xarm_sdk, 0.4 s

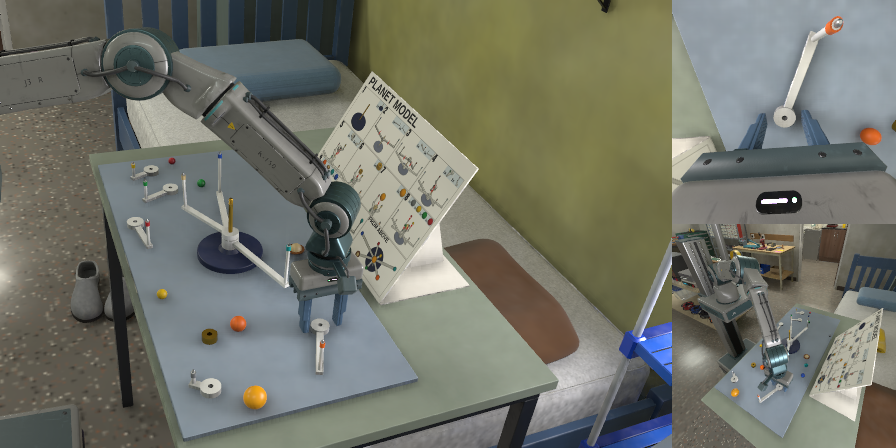R 673 -245 28, -1 0 -100, -100 -10 1, 50. Base. Camera 326 -1138 865, 31 77 -56, 95 -31 9
arm.set_servo_cartesian([672.7, -245.4, 28.1, 179.5, 0.3, -84.3])
arm.set_gripper_position(384)
base.move(0.0, 0.0, 0.0)

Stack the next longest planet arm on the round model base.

arm.set_servo_cartesian([672.6, -245.5, 24.7, 179.5, 0.3, -84.3])
